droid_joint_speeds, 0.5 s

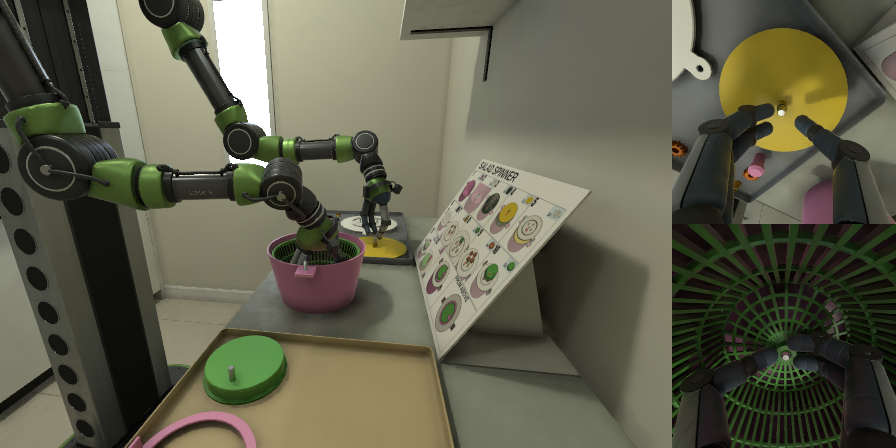R joints -20 9 81 20 -55 148, 543 -21 20, -1 0 -100, -70 -71 1, 11, tips 0 -15 129, 12 11 130, -12 16 131. L joints 8 20 73 33 -73 118, 628 247 62, -2 3 -100, 65 -76 -3, 23, tips 0 21 146, 12 -19 146, -12 -19 146. Torso joints 705. Base. Camera 727 -580 336, -24 93 -29, 97 25 -1

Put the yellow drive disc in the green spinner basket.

[-0.01, 0.00, 0.01, -0.01, -0.01, 0.01, 1.00, 0.000, 0.000, 0.000, 0.000, 0.000, 0.000, 0.000, 0.000, 0.000, 0.00, 0.00, 0.00, 0.00, 0.00, 0.00, 0.82, 0.000, 0.000, 0.000, 0.000, 0.000, 0.000, 0.000, 0.000, 0.000, 0.000, 0.000, 0.000, 0.000]
